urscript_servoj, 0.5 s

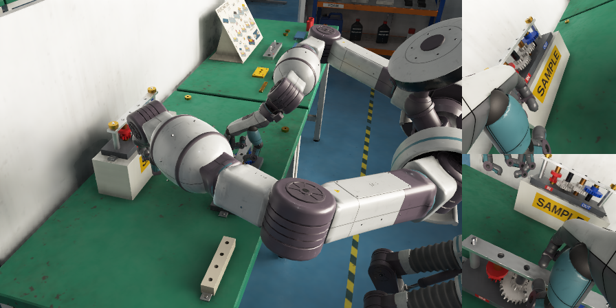R joints 137 30 -93 123 60 -77 96, 658 95 94, 2 19 -98, 99 10 4, 11, tips 25 35 134, 26 78 136, 9 56 79. L joints -29 124 69 88 116 -52 -20, 848 298 154, 5 -4 -100, -70 71 -7, 16, tips 24 -33 133, 26 -84 135, 9 -54 93. Torso joints 280. Base. Camera 266 1194 877, 30 -78 -55, -93 -36 0
servoj([2.3964, 0.5287, -1.6185, 2.1471, 1.0456, -1.3438, 1.6675]) # right
rq_move(232) # right
set_thumb([0.025, 0.035, 0.134]) # right
set_index([0.026, 0.078, 0.136]) # right
set_middle([0.009, 0.056, 0.079]) # right
servoj([-0.5006, 2.1570, 1.2122, 1.5403, 2.0310, -0.9097, -0.3562]) # left
rq_move(221) # left
set_thumb([0.024, -0.033, 0.133]) # left
set_index([0.026, -0.084, 0.135]) # left
set_middle([0.009, -0.054, 0.093]) # left
set_torso([0.280])
set_base([0.000, 0.000, 0.0000])

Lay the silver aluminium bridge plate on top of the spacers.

servoj([2.3865, 0.5401, -1.6116, 2.1533, 1.0387, -1.3298, 1.6736]) # right
rq_move(255) # right
set_thumb([0.026, 0.053, 0.125]) # right
set_index([0.029, 0.061, 0.127]) # right
set_middle([0.009, 0.055, 0.079]) # right
set_middle([0.009, -0.054, 0.092]) # left
set_base([0.000, 0.000, 0.0002])
